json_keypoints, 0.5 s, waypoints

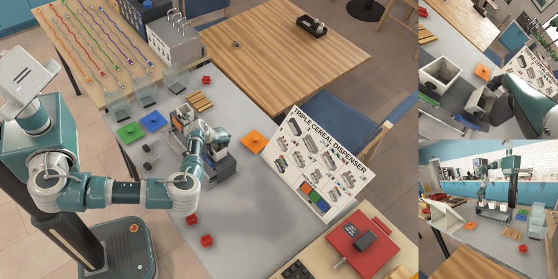R 597 81 179, 2 -3 -100, 93 36 0, 52, tips 16 14 124, 24 81 125, 6 80 126, -10 43 56, -22 41 51. Base. Camera 351 -659 1320, 16 56 -82, 96 -27 0
{"arm": {"points": [595.4, 85.1, 298.7, 564.0, 68.3, 178.6, 631.0, 94.2, 178.9], "thumb": [15.6, 13.5, 124.5], "index": [23.6, 80.6, 125.4], "middle": [6.4, 80.3, 125.7], "ring": [-10.3, 42.6, 56.0], "little": [-21.8, 41.4, 51.2]}, "base": [0.0, 0.0, 0.000]}

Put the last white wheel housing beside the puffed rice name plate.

{"arm": {"points": [594.9, 85.8, 291.2, 563.5, 68.9, 171.1, 630.5, 94.8, 171.5], "thumb": [15.5, 12.1, 124.3], "index": [23.8, 81.1, 125.6], "middle": [5.8, 80.9, 125.6], "ring": [-10.6, 42.9, 55.9], "little": [-21.4, 41.4, 51.2]}}
